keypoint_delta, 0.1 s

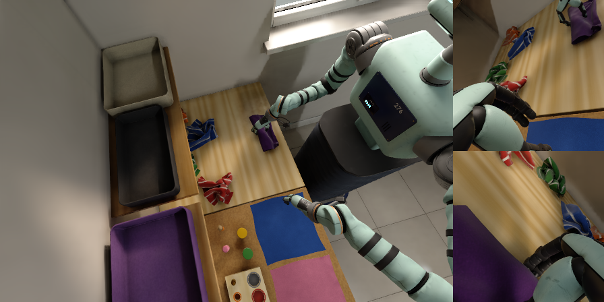R 111 942 511, 1 100 0, -96 1 -27, 37, tips 12 5 104, 17 54 106, 3 54 105. L 206 802 117, 0 100 0, 81 0 -59, 34, tips 13 -16 105, 17 -63 105, 3 -63 105. Base. Camera 955, -6 92 40, 100 7 0

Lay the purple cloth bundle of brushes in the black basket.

R501499500484501495513500503t501516500i500490497m500495499 L500500500496500503503500497t500501500i500500500m500500500 B500500500
